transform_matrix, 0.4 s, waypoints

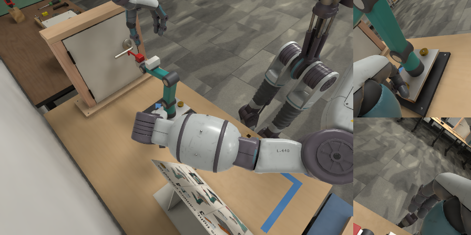R 599 -150 1173, 1 1 -100, -94 -35 -1, 70, tips 21 13 153, 34 103 154, 9 104 154. L 657 61 862, 0 0 -100, 33 95 0, 29, tips 25 -24 133, 25 -92 135, 9 -55 93. Base. Camera 736 520 1577, -18 -58 -80, -93 38 -6
right matrix: 0.348 -0.937 0.006 0.599 -0.937 -0.348 0.014 -0.150 -0.011 -0.010 -1.000 1.173; gripper: 0.070; thumb: 0.021 0.013 0.153; index: 0.034 0.103 0.154; middle: 0.009 0.104 0.154
left matrix: -0.945 0.326 0.003 0.657 0.327 0.945 0.003 0.061 -0.002 0.004 -1.000 0.862; gripper: 0.029; thumb: 0.025 -0.024 0.133; index: 0.025 -0.092 0.135; middle: 0.009 -0.055 0.093
base: 0.000 0.000 0.000

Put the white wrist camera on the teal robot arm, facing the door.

done
